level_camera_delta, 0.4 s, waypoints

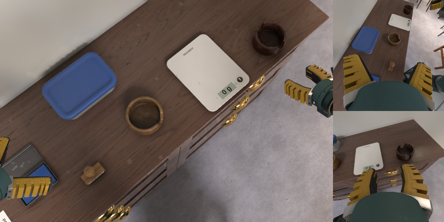R 344 783 328, -46 52 72, 84 -1 55, 50. L -282 663 98, 50 63 59, 77 -1 -64, 87. Camera 949, 0 96 30, 100 0 0

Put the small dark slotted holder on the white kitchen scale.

R527561649495555500499 L500500500500500500501
